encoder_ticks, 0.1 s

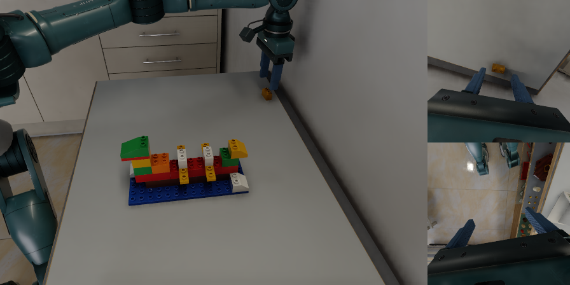R joints 114 17 -68 94 -63 115 -92, 351 -34 285, 0 0 -100, 0 100 0, 110. L joints 72 111 -77 45 97 -92 16, 67 805 66, 0 0 -100, -99 15 0, 56. Torso joints 255. Base. Camera 652 377 463, -68 32 -66, 41 91 2
3344,2239,1275,3116,1336,3358,1000,110,2868,3316,1170,2563,3153,1002,2233,56,255,0,0,2048

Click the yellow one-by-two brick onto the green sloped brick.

3344,2239,1275,3116,1336,3358,1000,110,2871,3314,1163,2562,3154,1007,2233,56,255,0,0,2048
